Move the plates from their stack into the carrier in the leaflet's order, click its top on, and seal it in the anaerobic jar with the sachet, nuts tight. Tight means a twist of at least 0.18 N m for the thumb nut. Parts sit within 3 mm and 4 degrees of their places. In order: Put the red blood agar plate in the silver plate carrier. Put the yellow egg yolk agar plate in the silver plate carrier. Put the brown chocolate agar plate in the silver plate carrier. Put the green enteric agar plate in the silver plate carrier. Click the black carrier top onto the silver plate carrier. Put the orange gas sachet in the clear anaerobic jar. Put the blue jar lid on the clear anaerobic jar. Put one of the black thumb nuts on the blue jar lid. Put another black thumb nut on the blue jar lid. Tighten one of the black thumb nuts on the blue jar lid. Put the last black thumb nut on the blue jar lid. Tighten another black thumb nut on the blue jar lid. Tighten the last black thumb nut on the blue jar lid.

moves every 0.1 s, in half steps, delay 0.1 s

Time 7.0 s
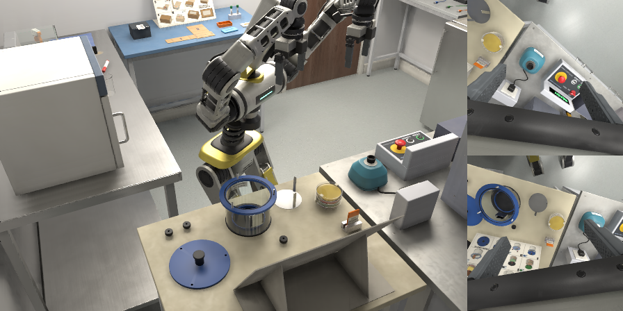C536 R540651557500600500563500578110e489630519 L599660592500600500566500576110e596633658

L475588443500516500500e513510469
L475592441500516500500e516512461
L473592439500516500500e514514453
L473588439498514500500e513516447
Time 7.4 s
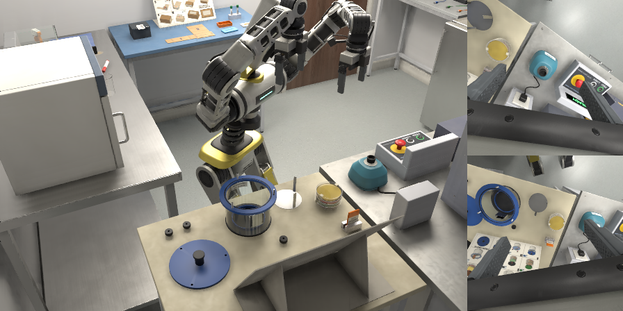C536 R540651557500600500562500578110e489630519 L594679580500600501574500567110e599636649

L473586439498514500500e511520443
L476586437498516500500e508522436
L476588436500516500500e504524430
L476588437500514500500e503528428
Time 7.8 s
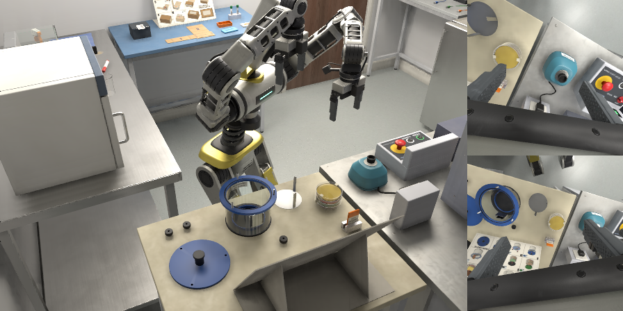C536 R540651557500600500563500578110e489630519 L589698566500600500581500558110e601640635

L475588439500514500500e500532430
L475588439498516500500e496536429
L474588437498516500500e493542427
L476588437498516500500e489548427
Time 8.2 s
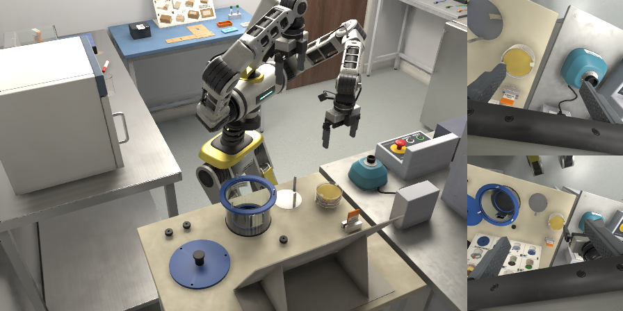C536 R540651557500600500563500578110e489630519 L583718553500600501587500549110e600648619

L478588438498514500500e485552428
L479586440500514500500e482556432
L479582446500512500500e482554438
L485562466498508500500e488540461
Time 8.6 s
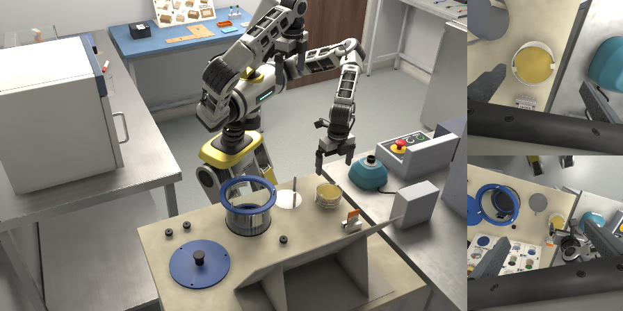C536 R540651557500600500562500578110e489630519 L578736540500600501592500539110e597660604

L495540487e495524484
L500518496e498510496
hold
L500500500
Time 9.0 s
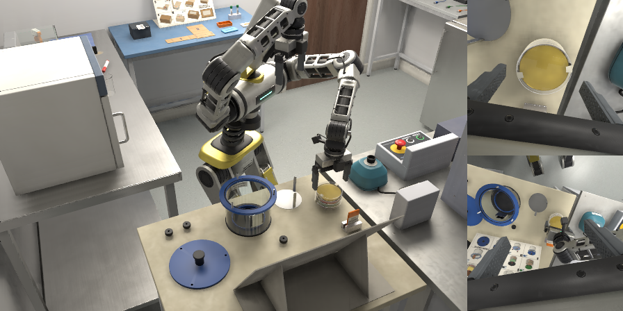C536 R540651557500600500563500578110e489631520 L577744537500600500593500537110e596664601

hold
L502502500
L502510500
L500522500
L500540500
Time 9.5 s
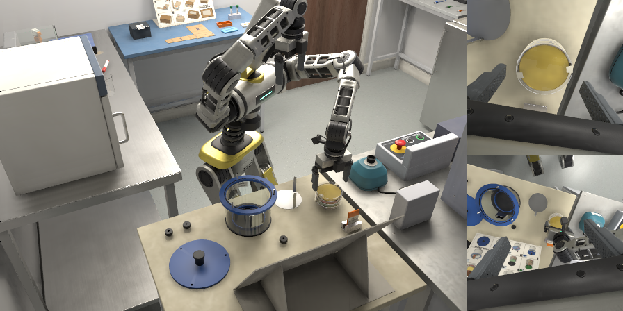C536 R540651557500600500562500578110e489631520 L577746537500600500593500537110e596665601

L500550500
L500544500
L500530498
hold
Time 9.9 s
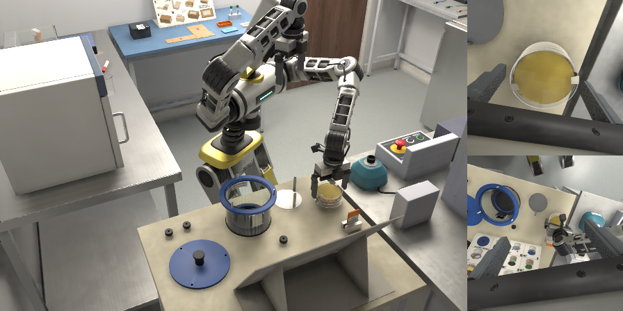C536 R540651557500600500563500578110e489631520 L577755536500600500593500537110e596670599

L500504500
hold
L500500500500500500476
hold
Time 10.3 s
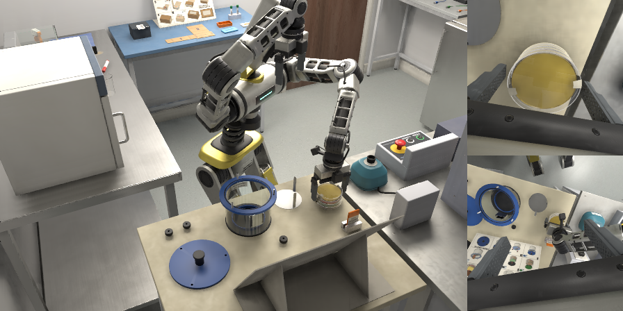C536 R540651557500600500562500578110e489631520 L577756536500600500593500537101e596670599

hold
hold
L500494500
L500484500500500500493
L500466500500500500504e497476506
